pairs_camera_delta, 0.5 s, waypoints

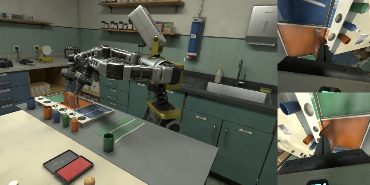R -454 -17 1098, -18 97 -18, 46 24 85, 3. L -376 5 1049, -47 88 0, -46 -24 -85, 2. Base. Camera 466, 7 -95 -31

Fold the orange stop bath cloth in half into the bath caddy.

R: position x=+14 y=+13 z=+31 rotation rx=-4.0 ry=-1.2 rz=+2.5 grip=-3 | L: position x=+15 y=+15 z=+30 rotation rx=-4.8 ry=-1.0 rz=+2.2 grip=-2 | base forward=+0 left=+0 turn_left=+0.0
